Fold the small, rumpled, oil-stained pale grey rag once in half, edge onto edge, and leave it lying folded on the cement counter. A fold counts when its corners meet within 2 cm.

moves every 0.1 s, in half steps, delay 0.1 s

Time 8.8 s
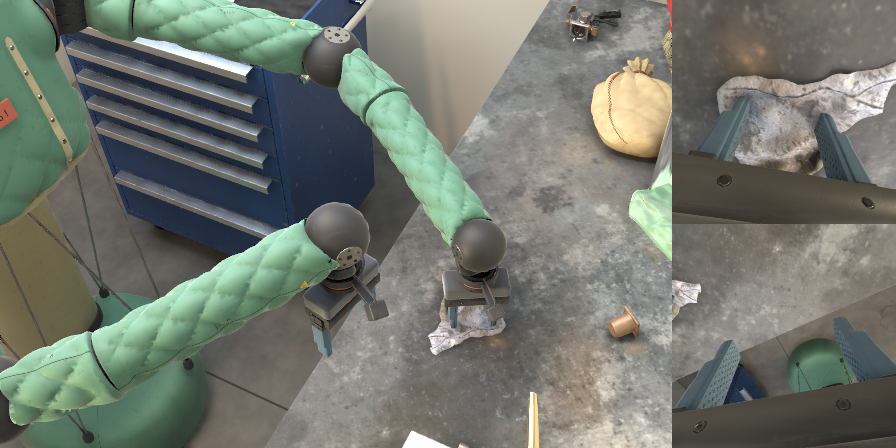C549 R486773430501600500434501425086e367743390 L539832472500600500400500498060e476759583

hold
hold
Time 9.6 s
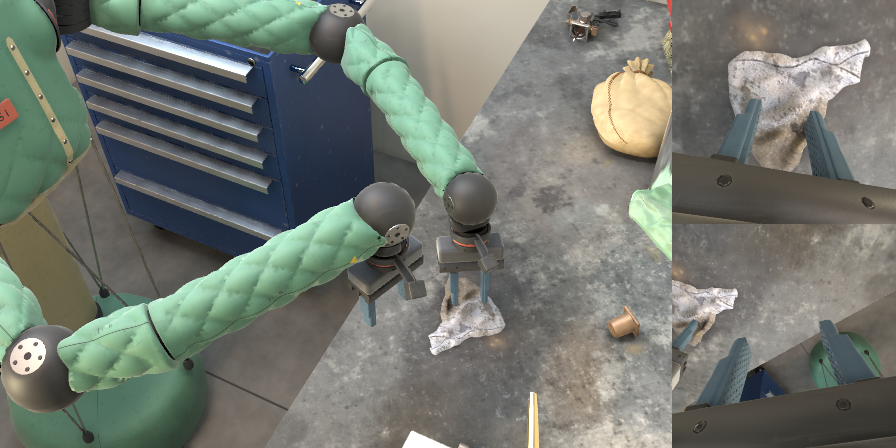C549 R503779444500600500424500435063e382744402 L537821479501596473400501498041e478761604

R572546570501522498500e580518594 L485486580460500500500
R568554562499520497492e571526595 L486494572463500501500
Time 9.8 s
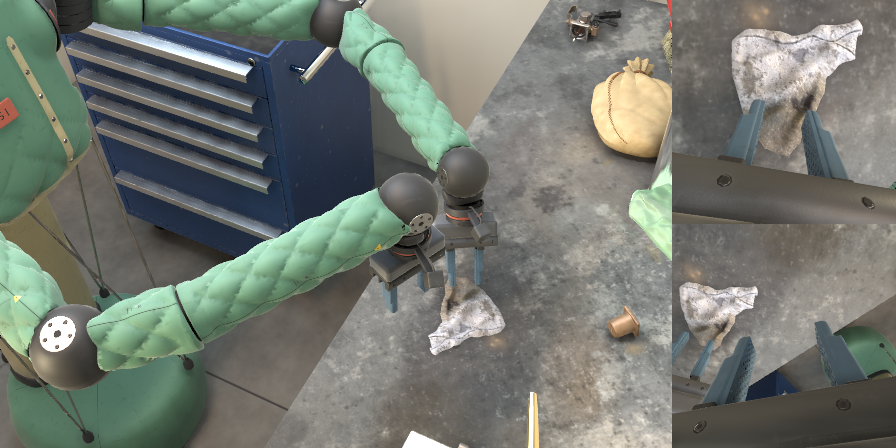C549 R511783452499600500419500442055e390745410 L536819487502591460400501497035e477763619

R566564557499520497500e568524596 L489498545474500501500
R561570553501520498492 L494496515489500500500
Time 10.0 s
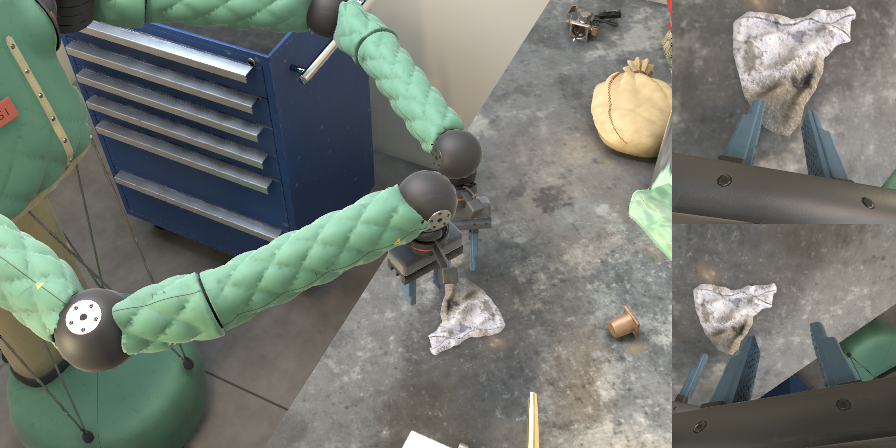C549 R518789459500600500415500448047e396747418 L534819495502586449400500497035e474767632

R555584546501520498500 L496498500
R550594544501520498492
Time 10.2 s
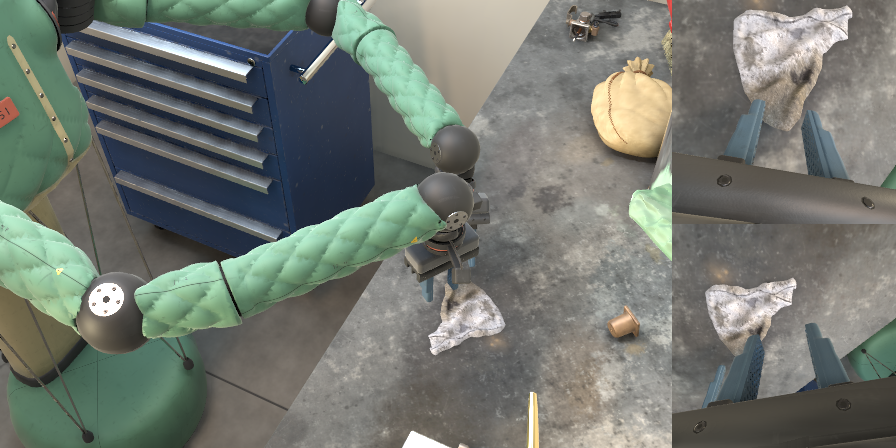C549 R525797464500600500411500454039e401749426 L534819495502585447400500497035e473768636

R542600541499522497500 L497496501
R533594532498520499500 L496494499
